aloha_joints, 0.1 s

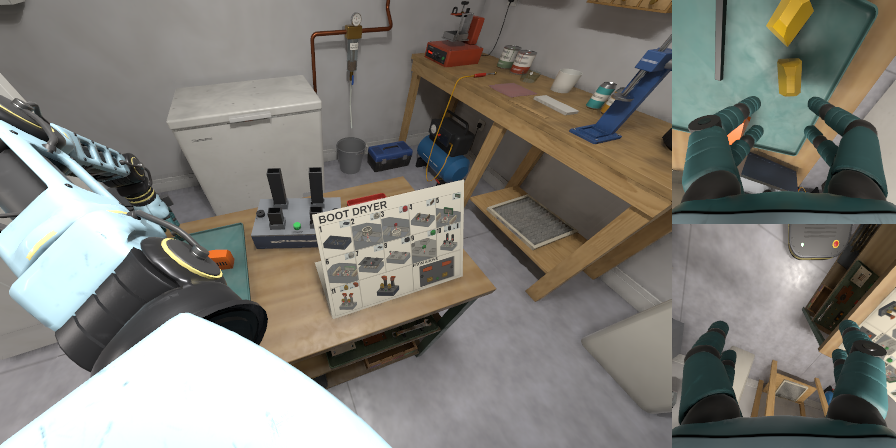R joints -11 131 25 119 -49 79 129, 381 -259 383, 0 0 -100, 0 100 0, 112, tips 19 -66 131, 19 66 131, -19 66 131, -19 -66 131. L joints 24 113 -90 73 -34 46 12, 127 717 124, 1 -1 -100, 21 98 -1, 48, tips 19 32 131, 19 -32 131, -19 -32 131, -19 32 131. Torso joints 775. Base. Head 42 48. Camera 110 54 673, 50 45 -74, 67 -74 0
[0.423, 1.980, -1.569, 1.271, -0.587, 0.810, 0.218, 0.43, 0.019, 0.032, 0.131, 0.019, -0.032, 0.131, -0.019, -0.032, 0.131, -0.019, 0.032, 0.131, -0.192, 2.294, 0.440, 2.084, -0.863, 1.372, 2.248, 1.00, 0.019, -0.066, 0.131, 0.019, 0.066, 0.131, -0.019, 0.066, 0.131, -0.019, -0.066, 0.131, 0.775, 0.000, 0.000, 0.000, 0.734, 0.839]

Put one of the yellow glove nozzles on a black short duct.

[0.459, 1.936, -1.650, 1.204, -0.552, 0.801, 0.108, 0.43, 0.019, 0.032, 0.131, 0.019, -0.033, 0.131, -0.019, -0.032, 0.131, -0.019, 0.032, 0.131, -0.192, 2.294, 0.439, 2.084, -0.864, 1.372, 2.247, 1.00, 0.019, -0.066, 0.131, 0.019, 0.066, 0.131, -0.019, 0.066, 0.131, -0.019, -0.066, 0.131, 0.775, 0.000, 0.000, 0.000, 0.734, 0.839]
